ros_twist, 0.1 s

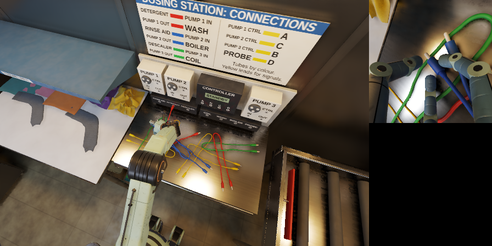R 599 250 926, 23 66 -72, -4 -73 -68, 28, tips 0 -22 147, 20 10 147, -19 11 147. Base. Camera 199 -141 1909, 44 20 -88, 38 -93 -2

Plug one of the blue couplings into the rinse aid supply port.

twist: {linear: {x: -0.032, y: 0.009, z: 0.000}, angular: {x: 0.02, y: 0.16, z: 0.24}}
gripper: {position: 0.032}
thumb: {thumb_x: 0.000, thumb_y: 0.000, thumb_z: 0.000}
index: {index_x: 0.000, index_y: 0.000, index_z: 0.000}
middle: {middle_x: 0.000, middle_y: 0.000, middle_z: 0.000}
cmd_vel: {linear: {x: 0.000, y: 0.000}, angular: {z: 0.00}}
